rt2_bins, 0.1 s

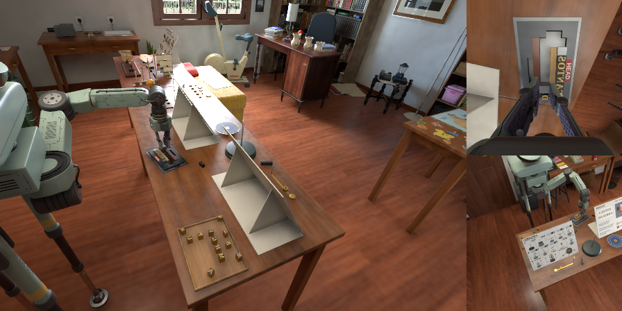R 600 315 66, 0 0 -100, -97 -24 0, 17. Base. Camera 457 -680 746, 37 71 -60, 90 -42 6

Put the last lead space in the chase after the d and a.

0 128 128 127 128 129 129 228 128 128 128
